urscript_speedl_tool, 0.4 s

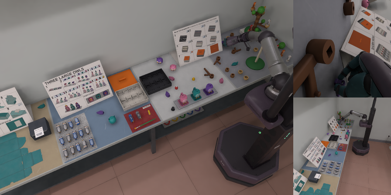R 621 1512 1639, -28 71 65, -92 0 -40, 2, tips 15 33 124, 16 58 126, 6 43 74, -10 40 65, -21 39 59. Base. Camera 1526, -4 81 58, 100 5 0

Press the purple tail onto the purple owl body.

speedl(in_tool([-0.006, -0.002, -0.006, 0.00, 0.00, 0.00]), a=5)
rq_move(255)
set_thumb([-0.002, 0.000, 0.002])
set_index([0.000, 0.002, 0.002])
set_middle([0.000, 0.001, -0.009])
set_ring([0.000, 0.000, -0.007])
set_little([0.001, -0.002, -0.006])
set_base([0.000, 0.000, 0.000])
